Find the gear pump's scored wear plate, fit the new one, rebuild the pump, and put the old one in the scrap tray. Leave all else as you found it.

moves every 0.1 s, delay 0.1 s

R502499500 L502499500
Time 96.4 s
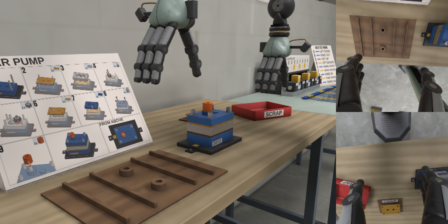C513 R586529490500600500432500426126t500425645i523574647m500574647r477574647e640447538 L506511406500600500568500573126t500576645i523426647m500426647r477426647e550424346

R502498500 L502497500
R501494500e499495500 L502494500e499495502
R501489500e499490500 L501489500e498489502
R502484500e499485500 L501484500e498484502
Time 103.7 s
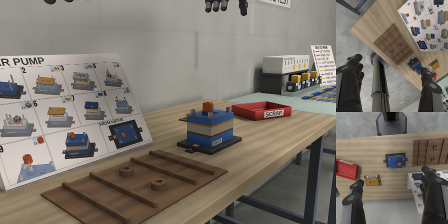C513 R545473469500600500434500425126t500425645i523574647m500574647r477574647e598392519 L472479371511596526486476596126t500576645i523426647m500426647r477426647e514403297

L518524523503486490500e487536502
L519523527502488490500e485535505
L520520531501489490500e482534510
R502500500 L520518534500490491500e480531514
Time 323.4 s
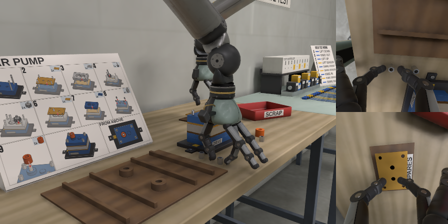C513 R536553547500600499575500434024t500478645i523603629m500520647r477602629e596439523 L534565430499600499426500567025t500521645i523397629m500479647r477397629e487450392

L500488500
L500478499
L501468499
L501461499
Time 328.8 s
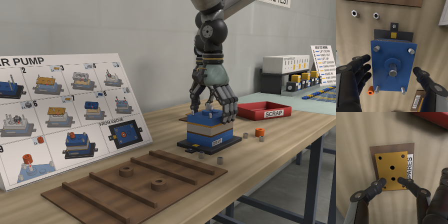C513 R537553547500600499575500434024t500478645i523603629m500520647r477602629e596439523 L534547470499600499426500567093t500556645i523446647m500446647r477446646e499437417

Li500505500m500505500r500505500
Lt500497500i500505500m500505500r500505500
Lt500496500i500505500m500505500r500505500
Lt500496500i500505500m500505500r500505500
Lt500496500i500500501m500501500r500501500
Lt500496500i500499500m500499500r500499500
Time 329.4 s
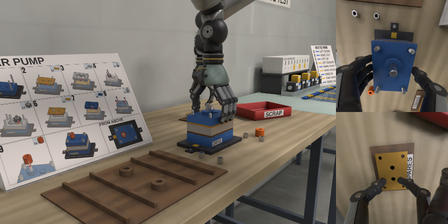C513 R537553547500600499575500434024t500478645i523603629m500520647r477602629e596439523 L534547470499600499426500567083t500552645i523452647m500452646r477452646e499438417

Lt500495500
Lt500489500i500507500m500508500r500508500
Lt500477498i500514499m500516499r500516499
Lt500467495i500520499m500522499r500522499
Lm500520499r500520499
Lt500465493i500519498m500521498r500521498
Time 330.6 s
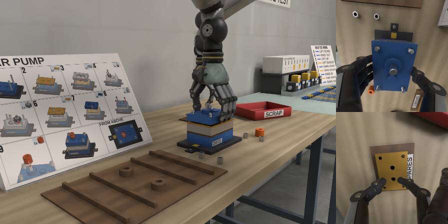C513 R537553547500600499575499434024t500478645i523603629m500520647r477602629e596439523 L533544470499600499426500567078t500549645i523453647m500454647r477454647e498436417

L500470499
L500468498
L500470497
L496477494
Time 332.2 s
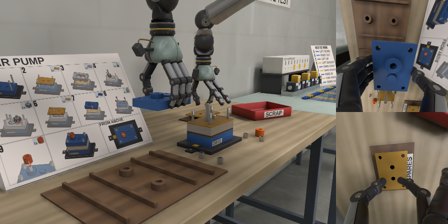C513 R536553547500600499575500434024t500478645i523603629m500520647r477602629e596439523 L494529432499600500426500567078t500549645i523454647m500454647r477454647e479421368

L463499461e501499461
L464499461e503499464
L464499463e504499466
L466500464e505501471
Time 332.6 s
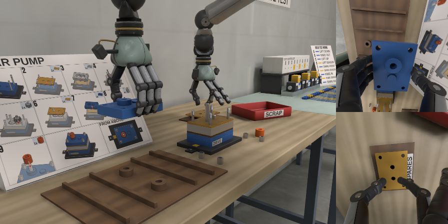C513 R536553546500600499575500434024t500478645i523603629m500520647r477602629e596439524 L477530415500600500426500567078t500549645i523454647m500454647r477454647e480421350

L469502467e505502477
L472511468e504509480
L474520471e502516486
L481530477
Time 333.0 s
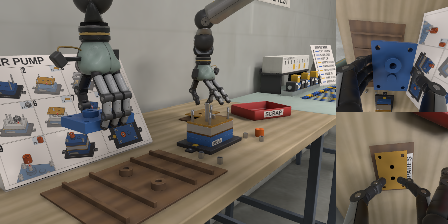C513 R536553547500600499575500434024t500478645i523603629m500520647r477602629e596439523 L464536401500600500426500567078t500549645i523454647m500454647r477454647e482424339

L490534486500501501500
L497530493
L501524496
L502518498
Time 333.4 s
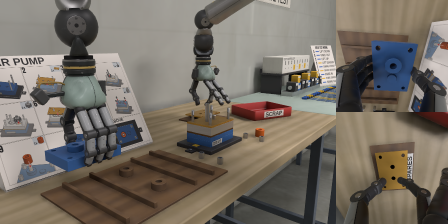C513 R536553547500600499575500434024t500478645i523603629m500520647r477602629e596439523 L460550396499600499426500568078t500549645i523454647m500454647r477454647e482431341

L501511500
L501506500
L501503501500500500500
L501501501
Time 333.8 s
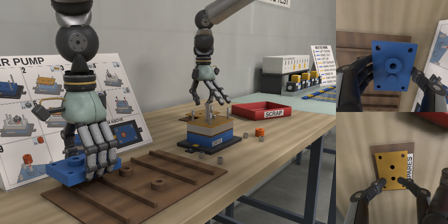C513 R536553546500600499575500434024t500478645i523603629m500520647r477602629e596439523 L460555396499600499426500568078t500549645i523454647m500454647r477454647e482433343

L501499501
L502498501
hold
hold
hold
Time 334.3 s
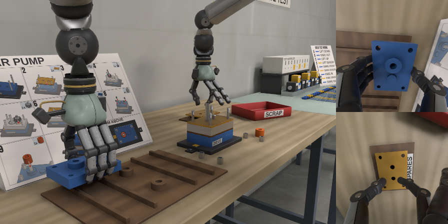C513 R536553546500600499575500434024t500478645i523603629m500520647r477602629e596439523 L460556396499600499426500568078t500549645i523454647m500454647r477454647e482434344

hold
hold
L502496501
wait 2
L502497500
hold
L502498500
L502502500
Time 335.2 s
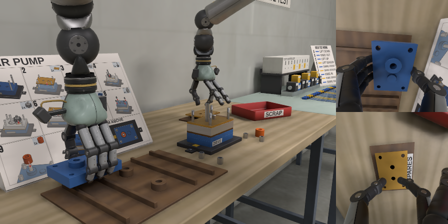C513 R536553546500600499575500434024t500478645i523603629m500520647r477602629e596439523 L460556397499600499426500568078t500549645i523454647m500454647r477454647e482434344

L503507500
L503507500
L503505500
L502503501501500500500
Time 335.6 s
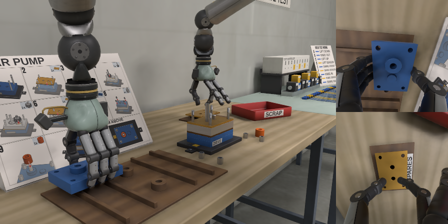C513 R536553546500600499575500434024t500478645i523603629m500520647r477602629e596439523 L461559397499600499426500568078t500549645i523454647m500454647r477454647e482436345

L502501501
L503500500
hold
L502498500
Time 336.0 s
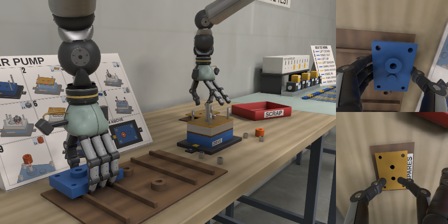C513 R536553546500600499575500434024t500478645i523603629m500520647r477602629e596439523 L461561397500600500426500568078t500549645i523454647m500454647r477454647e482437345

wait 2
L502500500t500482499i500510500m500510500r500510500
Lt500499500i500500501m500500501r500500501
Lt500501500i500499500m500499500r500499500
hold
Lt500501500i500499500m500499500r500499500
L501499500500500500500i500499500m500499500r500499500
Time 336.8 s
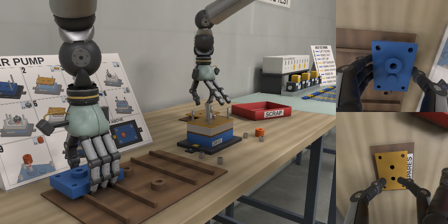C513 R536553546500600499575500434024t500478645i523603629m500520647r477602629e596439523 L461561397500600500426500568083t500552645i523451647m500452647r477452647e482437345

Lt500504500i500495500m500495500r500495500
Lt500508500i500493500m500493500r500491500
Lt500510500i500490500m500490500r500490500
Lt500507500i500493500
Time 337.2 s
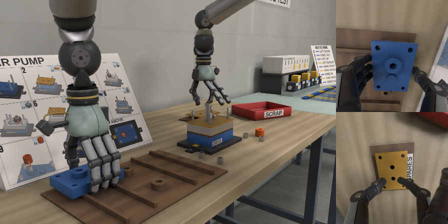C513 R536553546500600499575500434024t500478645i523603629m500520647r477602629e596439523 L461561397500600500426500568096t500558645i523444647m500445647r477444647e482437346

Lt500503500
hold
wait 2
L502495500
L501488500
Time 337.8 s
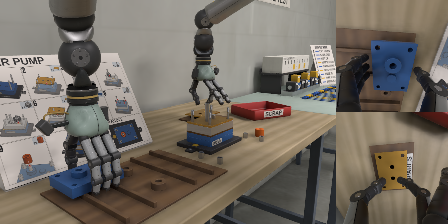C513 R536553547500600499575500434024t500478645i523603629m500520647r477602629e596439523 L461561397500600500426500568103t500561645i523441647m500441647r477441647e482437345

L501479500
L502471499
L504463501e500482493
L507457505
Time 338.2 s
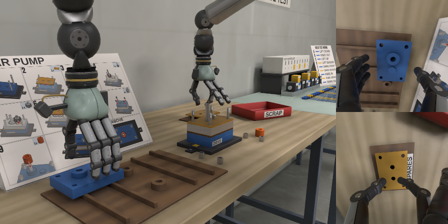C513 R536553546500600499575500434024t500478645i523603629m500520647r477602629e596439523 L462549397500600500426499568103t500561645i523441647m500441647r477441647e482430340

L512456511
L518462518
L525470526
L531481529
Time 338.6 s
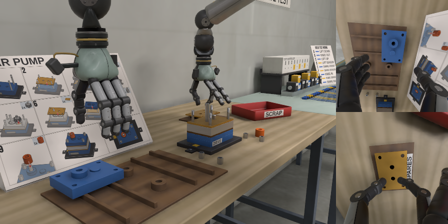C513 R536553546500600499575500434024t500478645i523603629m500520647r477602629e596439523 L469532405499600501426499568103t500561645i523441647m500441647r477441647e482424340

Re497502498 L534490531e493495529
L535496533
L536498535
L537499536
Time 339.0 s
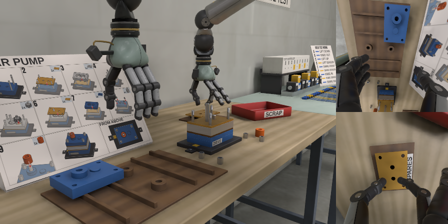C513 R536553547500600499575500434024t500478645i523603629m500520647r477602629e596439523 L484530419500600500426500567103t500561645i523441647m500441647r477441647e480424353

L537500538
L538501538e499505550
L540502538e502503552
L539501536
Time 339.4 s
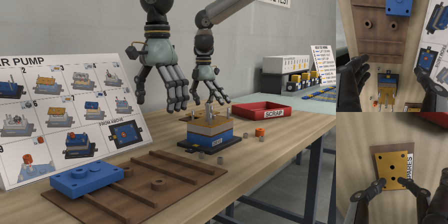C513 R536553547500600499575500434024t500478645i523603629m500520647r477602629e596439523 L500531436499600500426500567103t500561645i523441647m500441647r477441647e479425374

L538500535
L538500535500499500500
L538500536
L537499537
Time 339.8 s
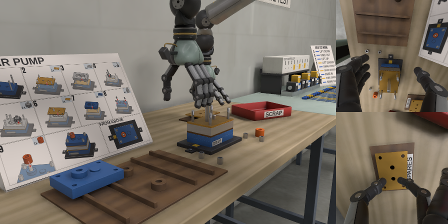C513 R536553547500600499575500434024t500478645i523603629m500520647r477602629e596439524 L517531452499600499426500567103t500561645i523441647m500441647r477441647e484428394

L535499536
L531498531
L526498525e518500531
L519498518
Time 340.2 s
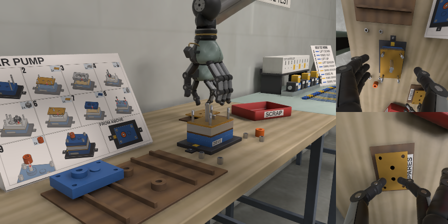C513 R537553547500600499575500434024t500478645i523603629m500520647r477602629e596439524 L530531466499600499426500567103t500561645i523441647m500441647r477441647e493430411

L512500512
L507503506
L503504503
L501505500
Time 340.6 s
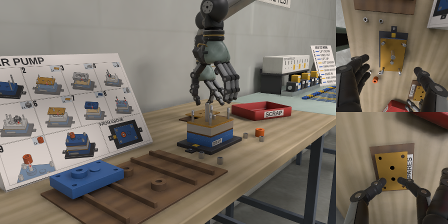C513 R537553547500600499575500434024t500478645i523603629m500520647r477602629e596439523 L534532471500600499426500567103t500561645i523441647m500441647r477441647e496431415

L499504498
L499502498
L500501499
hold
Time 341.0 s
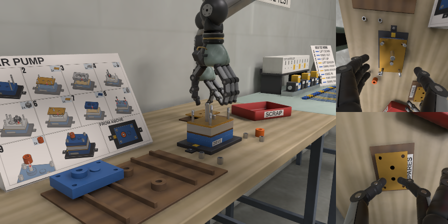C513 R537553547500600499575500434024t500478645i523603629m500520647r477602629e596439523 L534533471500600500426500567103t500561645i523441647m500441647r477441647e496431415

hold
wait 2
L500499498
L499500497
hold
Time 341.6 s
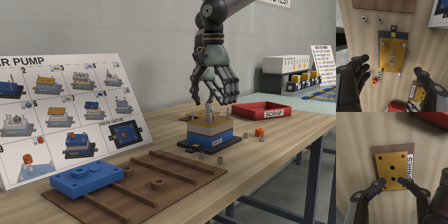C513 R537553547500600499575500434024t500478645i523603629m500520647r477602629e596439523 L533534470500600500426500567103t500561645i523441647m500441647r477441647e496432415

hold
hold
L500505498
L500512497
L500520497
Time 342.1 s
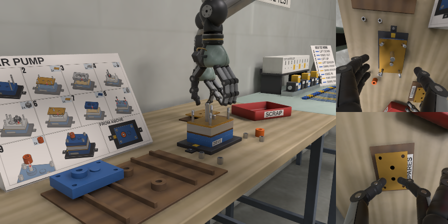C513 R537553547500600499575500434024t500478645i523603629m500520647r477602629e596439523 L533536470500600500426500567103t500561645i523441647m500441647r477441647e496433415

L500523498
L500522498
L499518498500500500500
L500514498
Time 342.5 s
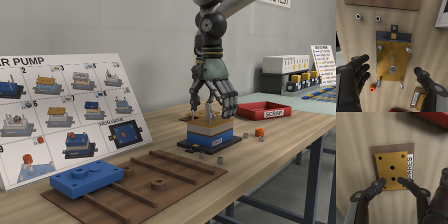C513 R537553547500600499575500434024t500478645i523603629m500520647r477602629e596439523 L533545470500600499426500567103t500561645i523441647m500441647r477441647e497439415

L501509499
L501507499
L500505499
L500503499
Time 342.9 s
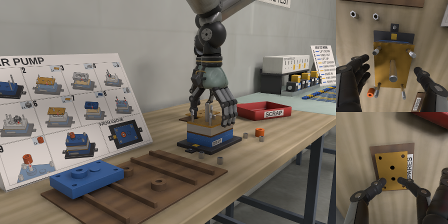C513 R537553547500600499575500434024t500478645i523603629m500520647r477602629e596439523 L533550470500600499426500567103t500561645i523441647m500441647r477441647e498442416

L500501498
L500500498
hold
hold
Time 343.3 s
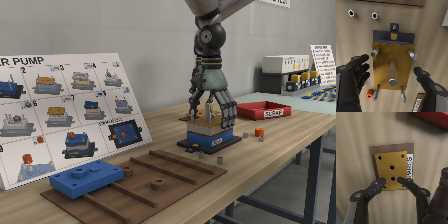C513 R537553547500600499575500434024t500478645i523603629m500520647r477602629e596439523 L533551470500600499426500567099t500558645i523442647m500442647r477442647e498442416

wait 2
Lt500494500i500503500m500503500r500503500
Lt500492500i500504500m500504500r500504500
Lt500494500i500504500m500504500r500504500
Lt500498500i500504500m500504500r500504500
Li500504500m500504500r500504500
Lt500499500i500504500m500504500r500504500
Lt500498500i500504500m500504500r500504500
Lt500497500i500505500m500505500r500504500
Lt500497500i500505500m500505500r500505500
Lt500497500i500505500m500505500r500505500
Lt500497500i500499500m500500499r500505500
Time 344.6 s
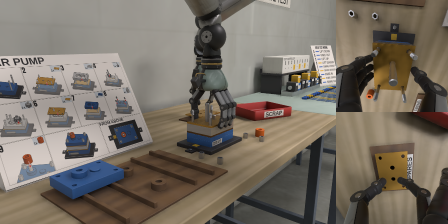C513 R537553547500600499575500434024t500478645i523603629m500520647r477602629e596439523 L533550469500600499426500567082t500552645i523452647m500452647r477452647e498442416

Lt500496500i500499500m500499500r500499500
Lt500490500i500506500m500506500r500505500
Lt500478499i500513500m500513500r500512500
Lt500469496i500518499m500518499r500519499
hold
Lt500468494i500519498m500519498r500520498
L500496499
L500489499
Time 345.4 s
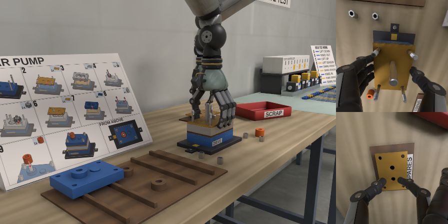C513 R537553547500600499575500434024t500478645i523603629m500520647r477602629e596439523 L533550469500600499426500567078t500549645i523453647m500453647r477453647e498442416

L501480500
L502473499
L502469499
L501469497
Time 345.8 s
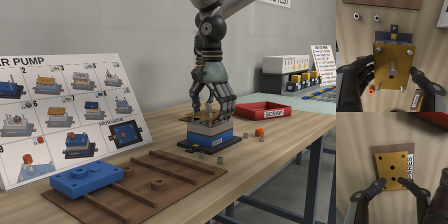C513 R536553547500600499575499434024t500478645i523603629m500520647r477602629e596439523 L533542470499600499426500567078t500549645i523454647m500454646r477454647e496436415

L499472496e496483498
L498478494e496485497
L495483490e494489493
L493490483e490495485
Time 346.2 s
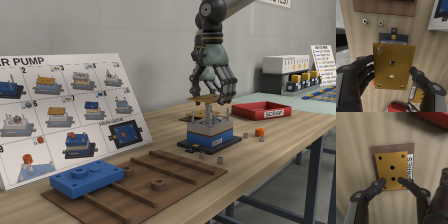C513 R537553547500600499575500434024t500478645i523603629m500520647r477602629e596439523 L532532468500600499426500567078t500549645i523454647m500454646r477454647e494430412

L489495476e487498479
L485499469e485497474
L481499462
L478498456
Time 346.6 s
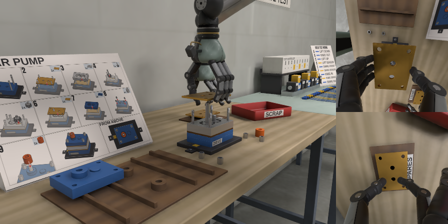C513 R537553547500600499575499434024t500478645i523603629m500520647r477602629e596439523 L528530459500600499426500567078t500549645i523454647m500454646r477454647e489429404

L476497453
L475497451
L475498450e488494446
L475500452e492494446
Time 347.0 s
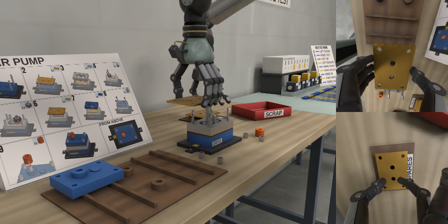C513 R536553547500600499575500434024t500478645i523603629m500520647r477602629e596439524 L517530439500600500426500567078t500549645i523454647m500454646r477454647e481427383

L475500453
L476499454
L478499454
L480498454
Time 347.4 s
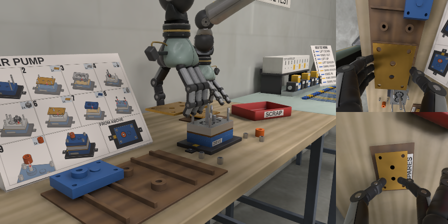C513 R536553547500600499575500434024t500478645i523603629m500520647r477602629e596439523 L504531416500600500426500567078t500549645i523454647m500454646r477454647e480426351

L480498452
L480498453
L480500455
L480503458
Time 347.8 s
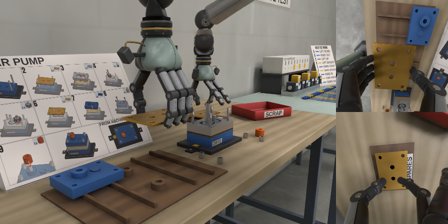C513 R536553546500600499575500434024t500478645i523603629m500520647r477602629e596439523 L494531395500600500426500567078t500549645i523454647m500454646r477454647e487426326

L482511463499501500500
L484521467
L487530473
L491534482
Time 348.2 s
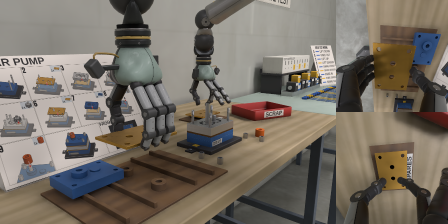C513 R536553546500600499575500434024t500478645i523603629m500520647r477602629e596439523 L486538379500600499426501568078t500549645i523454647m500454646r477454647e494429316

L495532490
L499526496
L501519500
L502514500
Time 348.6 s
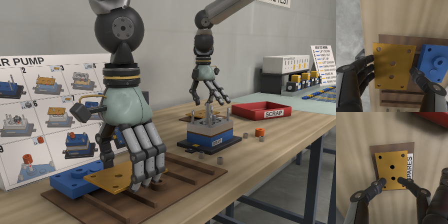C513 R536553546500600499575500434024t500478645i523603629m500520647r477602629e596439523 L484553375500600498426501568078t500549645i523454647m500454646r477454647e492433319

L502509499
L502506500
L502503501
L501501500
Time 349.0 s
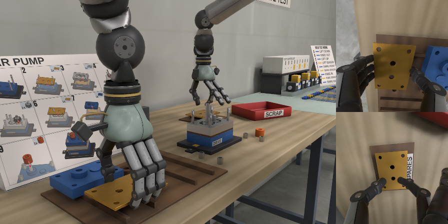C513 R536553546500600499575500434024t500478645i523603629m500520647r477602629e596439523 L484558375500600499426501568078t500549645i523454647m500454646r477454647e491434321

hold
hold
hold
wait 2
L503497502501500500500
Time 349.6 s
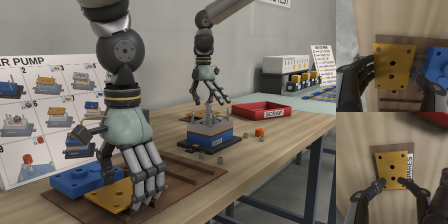C513 R536553546500600499575500434024t500478645i523603629m500520647r477602629e596439523 L484558375500600499426501568078t500549645i523454647m500454646r477454647e491434321

hold
hold
hold
L501503499
L501507499
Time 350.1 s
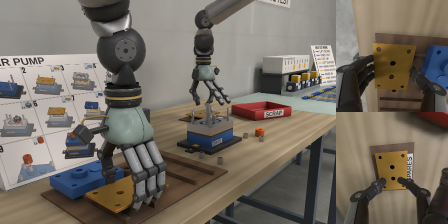C513 R536553546500600499575500434024t500478645i523603629m500520647r477602629e596439523 L484558375500600500426500568078t500549645i523454647m500454646r477454647e491435321

L501507499
L501505499
L501503500501500500500
L501501500
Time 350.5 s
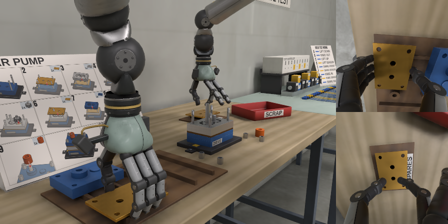C513 R536553546500600499575500434024t500478645i523603629m500520647r477602629e596439523 L484562375500600500426500568078t500549645i523454647m500454646r477454647e490436322

hold
L502499500
Le500503501
hold
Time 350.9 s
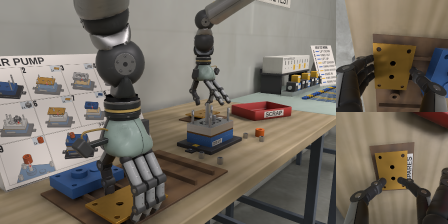C513 R536553546500600499575500434024t500478645i523603629m500520647r477602629e596439523 L484563375500600500426500568078t500549645i523454647m500454646r477454647e490436322

hold
hold
L501499500t500475497i500514499m500514499r500514499
Lt500491500i500505500m500505500r500505500
Lt500501500i500499500m500499500r500499500
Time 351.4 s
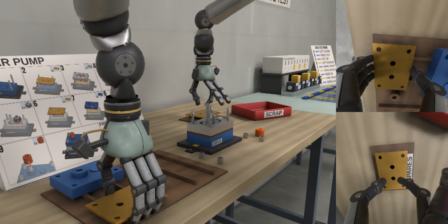C513 R536553546500600499575500434024t500478645i523603629m500520647r477602629e596439523 L484563375500600500426500568079t500550645i523453647m500453646r477454647e491437322

hold
Li500499500m500499500r500499500
Lt500501500m500499500r500499500
Lt500502500i500497500m500497500r500497500
Lt500506500i500493500m500493500r500493500
Lt500509500i500490500m500491500r500491500
Lt500508500m500492500r500492500
hold
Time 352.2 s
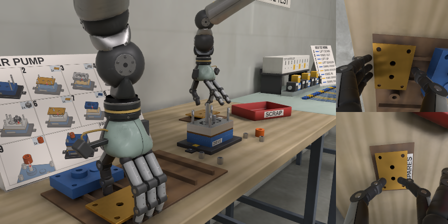C513 R536553546500600499575500434024t500478645i523603629m500520647r477602629e596439523 L484563375500600500426500568096t500558645i523444647m500444647r477444647e491437322

Li500498500
hold
hold
L502498500
L501491500
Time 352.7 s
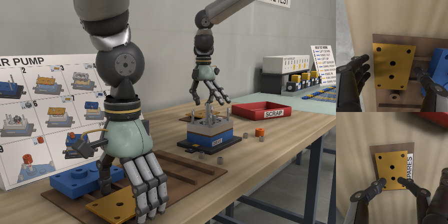C513 R536553546500600499575500434024t500478645i523603629m500520647r477602629e596439523 L484563375500600500426500568102t500561645i523441647m500441647r477441647e491437322

L500483500
L501473501
L502465501
L502458505
